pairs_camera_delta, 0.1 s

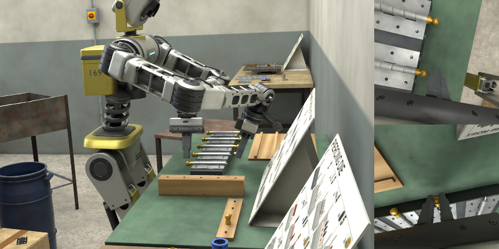R 169 94 1681, -32 91 28, -19 23 -96, 13. L -2 100 1716, -2 99 -12, -98 0 20, 0. Base. Camera 511, -5 -97 -22

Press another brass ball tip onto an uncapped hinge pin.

R: position x=-3 y=+0 z=+0 grip=-13 | L: position x=+2 y=+0 z=-1 | base forward=+0 left=+0 turn_left=+0.0
